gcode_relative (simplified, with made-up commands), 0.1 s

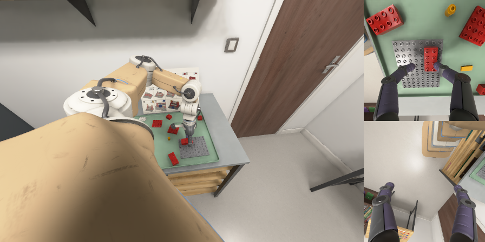R 283 -200 420, 0 0 -100, 0 100 0, 126, tips 0 -74 146, 0 74 147. L 297 382 56, 0 0 -100, 41 91 0, 39, tips 0 28 146, 0 -28 147. Base. Head 58 46. Camera 60 70 612, 37 59 -72, 84 -54 0

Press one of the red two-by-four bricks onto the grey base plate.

T2 G91 G1 X-0.3 Y-4.2 Z-0.9 A0.0 B0.0 C0.0 S39.0
